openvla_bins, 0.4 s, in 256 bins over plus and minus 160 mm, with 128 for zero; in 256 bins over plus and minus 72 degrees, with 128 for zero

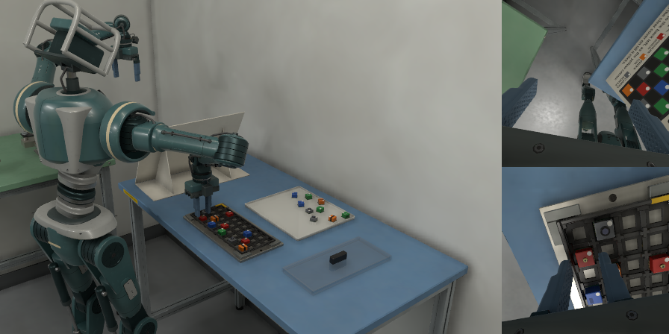R -167 154 1821, -1 92 40, 80 -23 55, 32. L -502 -367 2116, 0 92 40, 83 22 -51, 110. Base. Camera 910, 0 -92 -40

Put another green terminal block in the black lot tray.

128 113 122 128 128 128 74 128 128 128 128 128 128 255 128 128 128
